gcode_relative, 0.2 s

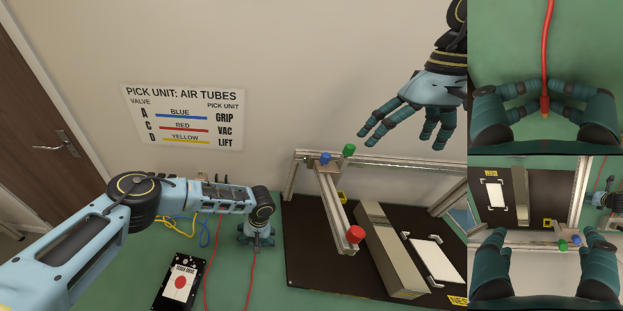R 493 -316 408, 0 0 -100, 0 100 0, 112, tips 19 -66 131, 19 66 131, -19 66 131, -19 -66 131. L 444 -38 -7, -2 0 -100, 5 100 0, 6, tips 19 11 109, 19 -12 109, -19 -15 109, -19 14 109. Base. Camera 139 7 620, 77 7 -63, 9 -100 0

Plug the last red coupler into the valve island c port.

T2 G91 G1 X0.0 Y0.0 Z-0.3 A0.0 B0.0 C0.0 S0.2
T2 M100 (thumb) 0.0 -3.0 0.1
T2 M100 (index) 0.0 2.8 0.1
T2 M100 (middle) 0.0 -2.6 -0.8
T2 M100 (ring) 0.0 0.4 -0.7
